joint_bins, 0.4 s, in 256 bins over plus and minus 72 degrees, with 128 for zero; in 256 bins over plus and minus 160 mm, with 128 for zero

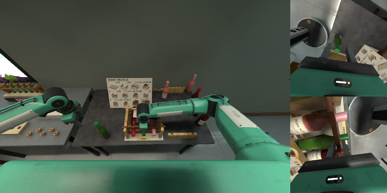R joints 63 18 -97 109 61 -85 3, 410 11 173, 0 0 -100, -100 -2 0, 23. L joints 31 78 -41 132 76 -89 -27, 391 372 308, 0 0 -100, 97 23 0, 48. Torso joints 800. Base. Head 0 49. Camera 132 2 827, 65 0 -76, 0 -100 0

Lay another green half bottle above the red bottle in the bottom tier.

132 130 131 134 133 123 130 52 133 111 125 128 121 115 157 112 128 128 128 128 128 128
